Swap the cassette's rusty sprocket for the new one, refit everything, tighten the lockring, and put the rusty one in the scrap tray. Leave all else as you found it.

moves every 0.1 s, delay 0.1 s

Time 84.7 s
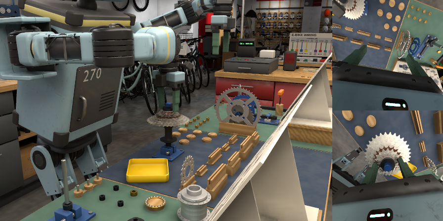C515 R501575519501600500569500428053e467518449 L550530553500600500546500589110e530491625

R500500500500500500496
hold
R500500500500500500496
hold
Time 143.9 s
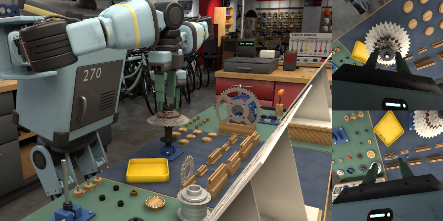C515 R498554467500600500546500589056e438515422 L501575519500600500597500524045e535510588

L499500500500553500500
L500500500500552499500e500502500
L500501500500552499500
L500500499500552500500
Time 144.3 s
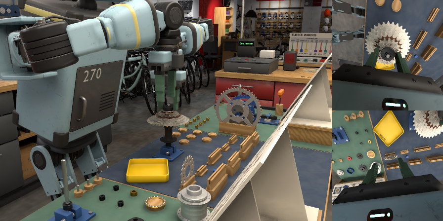C515 R498554467500600500546500589056e438515422 L500575519500600500579500439045e535511587

L501501500500553500500e500503500
L501500500500552500500
L500500500500552500500
L500500500500552500500e500502500
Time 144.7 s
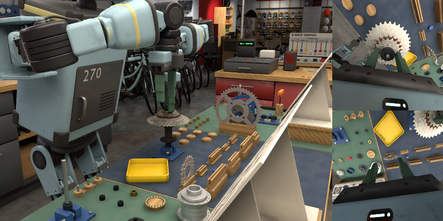C515 R498554467500600500546500589056e438515422 L501575519500600500520500402045e535513588

L500500500500552500500
L500500500500552500500
L499501500500553500500e500502499
L500500500500553500500
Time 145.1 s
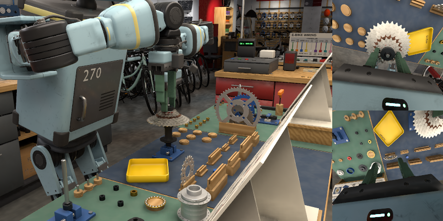C515 R498554467500600500546500589056e438515422 L500575519500600500444500417045e535514587

L500499500500552500500
L500500500500540500500
L500500500500519500500
hold
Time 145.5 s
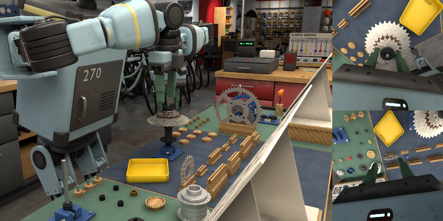C515 R498554467500600500546500589056e438515422 L500575519500600500402500479045e535515587

hold
L500500500500499500460
L500500500500500500460
L500500500500500500460
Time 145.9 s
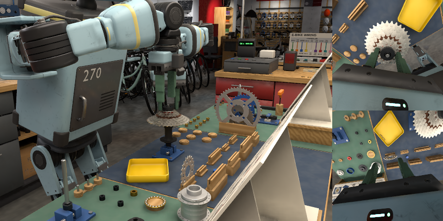C515 R498554467500600500546500589056e438515422 L501575519500600500402500480038e535515587

L500500500500500500490
L500500500500500500490
L500500500500500500490
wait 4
L500500500500478500500e500496500
L500500500500455500500
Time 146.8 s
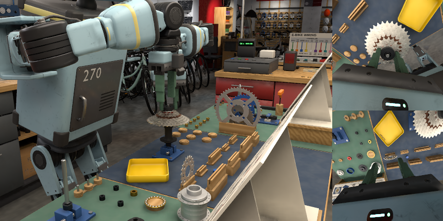C515 R498554467500600500546500589056e438515422 L501575519500600500403500476037e535515587

L500500500500448500500
L500500500500448500500e500496500
L500500500500448500500
L500500500500448500500
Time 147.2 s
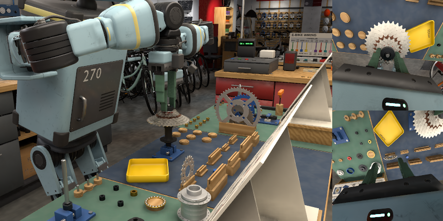C515 R498554467500600500546500589056e438515422 L500575519500600500449500414037e535514587

L500500500500447500500e499496501
L500500501500447500500
L500500501500448500500
L501499501500448500500
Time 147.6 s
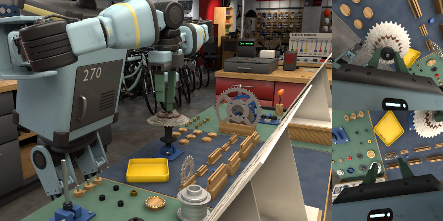C515 R498554467500600500546500589056e438515422 L500575519500600500527500404037e535512588

L500499501500448500500e500495500
L500499500500447500500
L500500500500447500500
L500499501500448500500e499494499
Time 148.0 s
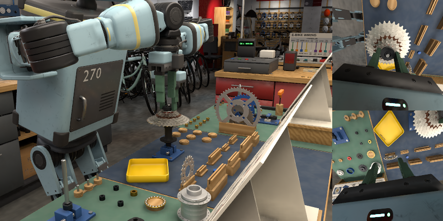C515 R498554467500600500546500589056e438515422 L501575518500600500588500452037e535511588

L500499501500448500500
L499499501500447500500
L499499501500447500500e499494500
L500499501500448500500
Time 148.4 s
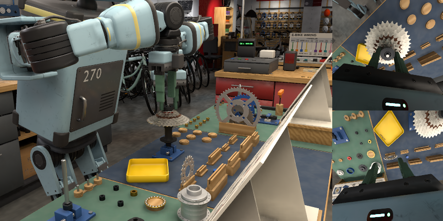C515 R499554467500600500546500589056e438515422 L501575519500600499592500539037e535509587

L499499501500448500500
L499499501500448500500e499494499
L499499501500448500500
L499499501500448500500
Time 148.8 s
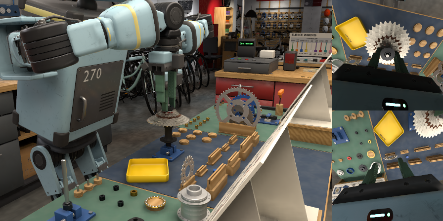C515 R499554467500600500546500589056e438515422 L501575519500600500545500589037e534507587

L499499501500448500500e498493500
L499499501500447500500
L499499501500447500500
L500499501500451500500e499494500
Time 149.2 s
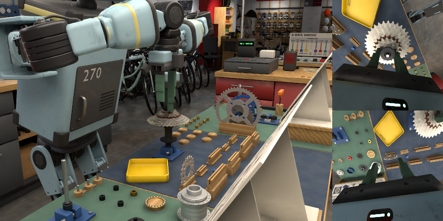C515 R498554467500600500546500589056e438515422 L501575519501600500457500590037e534505587

L500499501500470500500
L500499501500490500500
hold
hold
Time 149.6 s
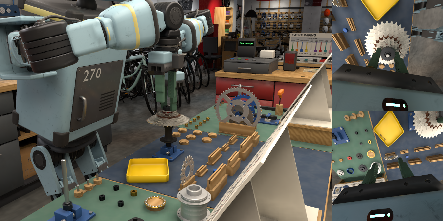C515 R498554467500600500546500589056e438515422 L501575519500600500435500576037e533504587

hold
hold
L499498500
L499497500
hold
L500496500
hold
L499500500
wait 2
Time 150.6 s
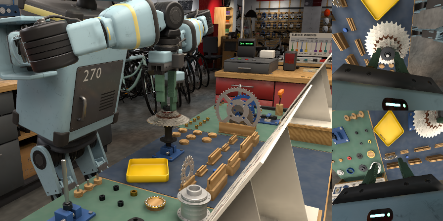C515 R499554467500600500546500589056e438515422 L501575519500600500435500576037e533504587

hold
hold
hold
L499500500500500500514
L499500500500500500509
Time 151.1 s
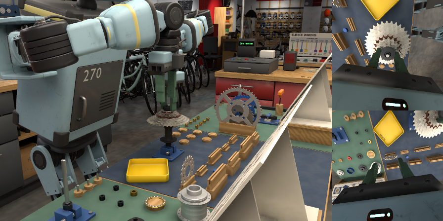C515 R499554467500600500546500589056e438515422 L501575519500600500435500576040e533504587

L500500500
hold
L501500500500508500500
L500500500500529500500
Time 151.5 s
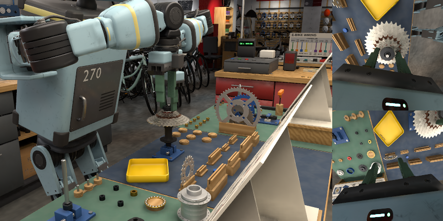C515 R498554467500600500546500589056e438515422 L501575519501600500439500579046e533504587

L500500500500546500500
L500500500500551500500e501505502
L500500501500552500500
L500500501500553500500
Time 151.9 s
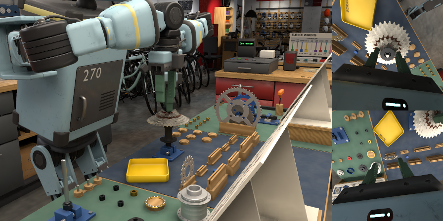C515 R498554467500600500546500589056e438515422 L501575519501600500499500600046e534506587

L500501500500552500500e502504500
L500500499500552500500
L500500500501552500500
L500499500500552500500e500502501
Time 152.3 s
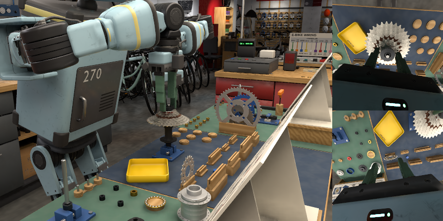C515 R499554467500600500546500589056e438516422 L501575519500600500571500570046e535508587

L500501501500552500500
L500500500500552500500
L500500499500553500500
L500500499500552500500e500501499
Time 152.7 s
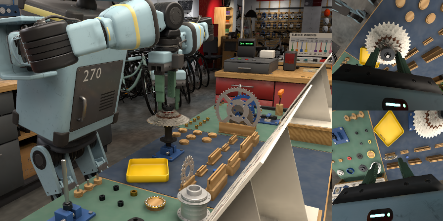C515 R498554467500600500546500589056e438515422 L501575519500600500600500498046e535510588

L500500500500552500500
L500499500500552500500
L500500500500552500500
L500500500500553499500e500501499
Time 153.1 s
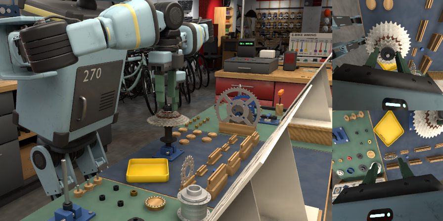C515 R498554467500600500546500589056e438515422 L500575519499600500568501427046e535512588

L500500500500553499500
L500500500500552500500
L500500500500552500500e500502500
L500500500500552500500
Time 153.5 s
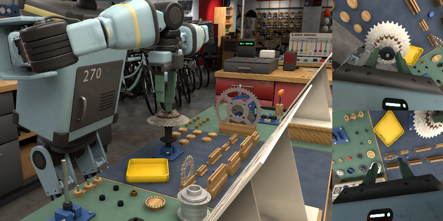C515 R498554467500600500546500589056e438515422 L500575519500600500484500401046e535513587

L500500500500552500500
L500500500500553500500e500502500
L501500500500553500500
L500500500500552500500
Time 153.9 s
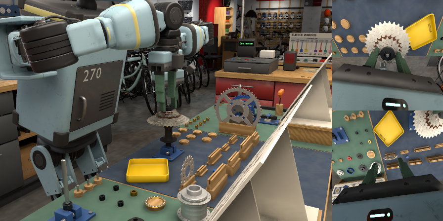C515 R498554467500600500546500589056e438515422 L501575519500600500418500443046e535514587

L500500500500543500500
L500500500500523500500e500498501
L500500500500507500500
L500500500
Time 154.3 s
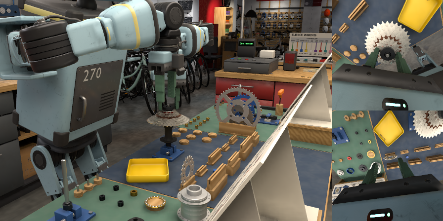C515 R498554467500600500546500589056e438515422 L501575519500600500402500480046e535515587

L500501500500500500460
L500500500500499500460
L500500500500499500461
hold
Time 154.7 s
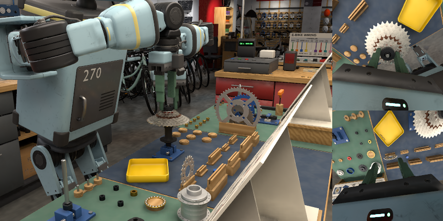C515 R498554467500600500546500589056e438515422 L501575519500600500402500480037e535515587

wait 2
L500500500500478500500
L500499500500456500500
L499499500500449500500e500497500
L499499500500448500500
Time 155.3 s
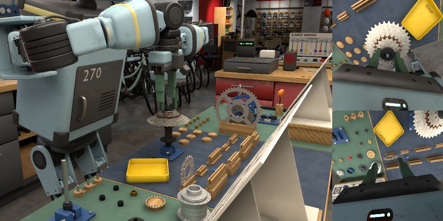C515 R498554467500600500546500589056e438515422 L500575519500600500419500441037e535514587

L500499500500447500500
L500499500500447500500e500495501
L500499500500448500500
L500499500500448500500
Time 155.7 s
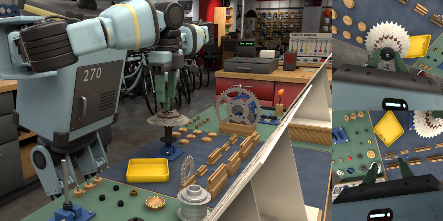C515 R499554467500600500546500589056e438515422 L500575519500600500477500403037e535513587

L500499500500447500500e500495501
L500499500500448500500
L500499500500448500500
L499499500500448500500
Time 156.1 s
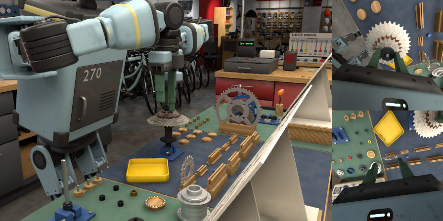C515 R498554467500600500546500589056e438515422 L501575519500600500562500422037e535512587

L500499500500447500500e499494500
L500499500500448500500
L500499500500448500500
L500499500500448500500e499494499
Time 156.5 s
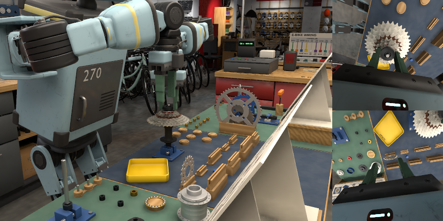C515 R498554467500600500546500589056e438515422 L501575519500600500598500480037e535510587

L499499500500448500500
L499499500500447500500
L499498500500447500500
L500498500500448500500e499493499
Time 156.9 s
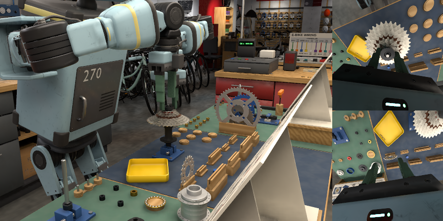C515 R499554467500600500546500589056e438515422 L501575519500600500582500557037e535509587

L499498500500448500500
L499498500500448500500
L499498500500447500500e498493498
L499499500500447500500
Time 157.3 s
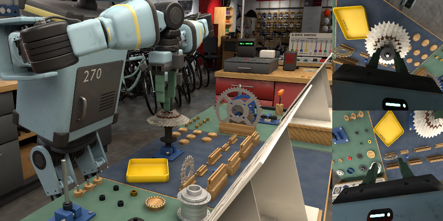C515 R499554467500600500546500589056e438515422 L501575519500600500516500599037e534507587

L499499500500448500500
L499499500500452500500e498493499
L499499499500470500500
hold
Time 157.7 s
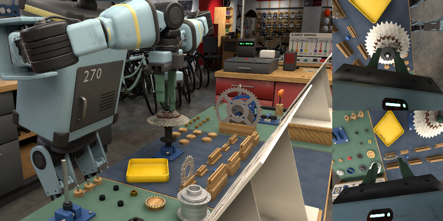C515 R499554467500600500546500589056e438515422 L501574519501600500438500578037e533503587

hold
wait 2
L500500500500500500500
L500499500
hold
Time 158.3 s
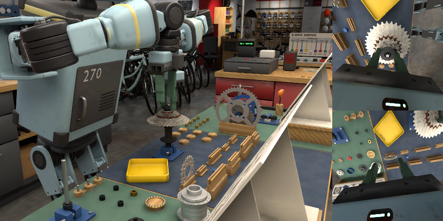C515 R498554467500600500546500589056e438515422 L501574519500600500435500576037e533503586

L499498501
L499498501
L500498500
L500498500
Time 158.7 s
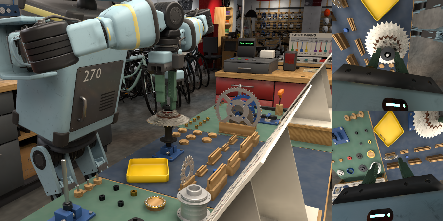C515 R498554467500600500546500589056e438515422 L500574519501600500435500576037e533503587

hold
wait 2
L500499500
L501497500
L502496500
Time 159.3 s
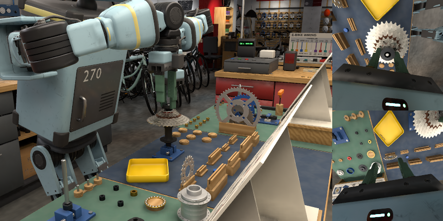C515 R498554467500600500546500589056e438515422 L500573519500600500435500576037e533503587

L501496501
L501495501
L501494500
L501494499
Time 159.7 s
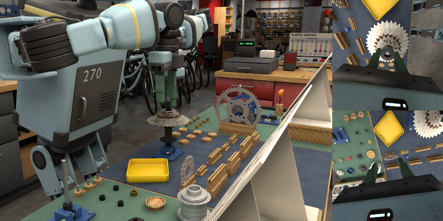C515 R498554467500600500546500589056e438515422 L501571519500600500435500576037e533502588

L500495499
L499495499
L499494500
L500494500
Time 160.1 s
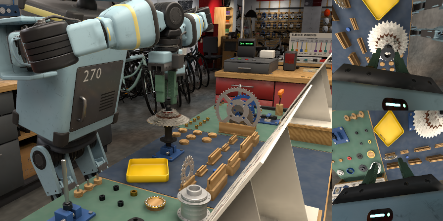C515 R498554467500600500546500589056e438515422 L501568519501600500435500576037e533500588

L500494500
L500494500
L501495500
L501496500
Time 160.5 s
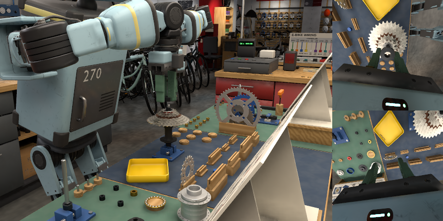C515 R498554467500600500546500589056e438515422 L501566519501600500435500576037e533499588

hold
hold
hold
L504501510500507501500
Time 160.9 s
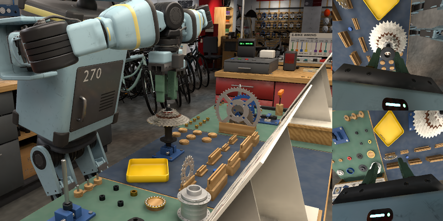C515 R498554467500600500546500589056e438515422 L501565519501600500435500576037e533499588

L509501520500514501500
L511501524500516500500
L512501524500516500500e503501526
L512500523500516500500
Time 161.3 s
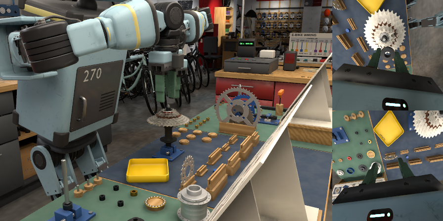C515 R499554467500600500546500589056e438515422 L505566527500600500451500587037e535501596

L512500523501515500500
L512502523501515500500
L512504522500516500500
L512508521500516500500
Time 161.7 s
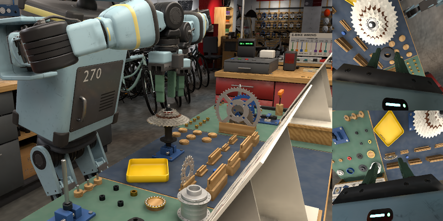C515 R498554467500600500546500589056e438515422 L511566538500600500477500597039e536503611

L512512521501516500500
L512513521501516500500
L511512520500515500500
L510512520500515500500e496506523
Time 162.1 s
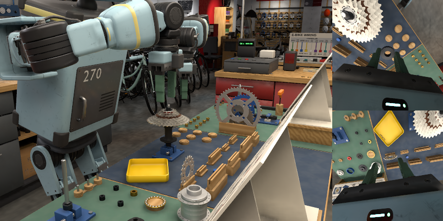C515 R498554467500600500546500589056e438515422 L516571547500600501498499600037e535507619

L509512520500516500500
L510511520500516500500
L510514520500515500500
L509523516500514500500
